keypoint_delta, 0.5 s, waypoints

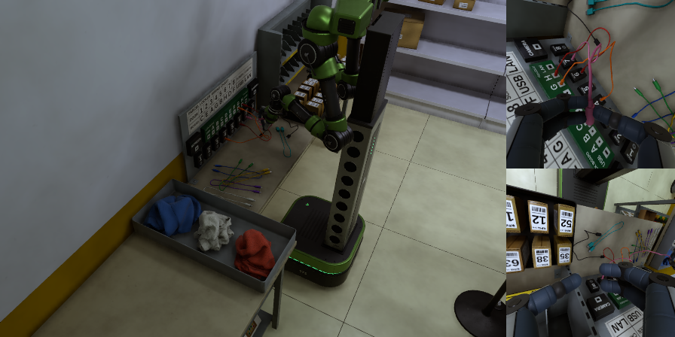R 325 1176 2112, -31 88 -36, -20 -43 -88, 22, tips 0 -20 129, 12 19 131, -12 19 131. L 52 1233 1744, -37 70 61, 3 67 -75, 5, tips 0 11 128, 12 -11 130, -12 -11 130. Base. Camera 1490, 1 67 74, 100 -1 0

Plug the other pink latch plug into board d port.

R499500500502502505500499497t500500500i500500500m500500500 L365508579547543440567565437t500489493i500509495m500509495 B500500500
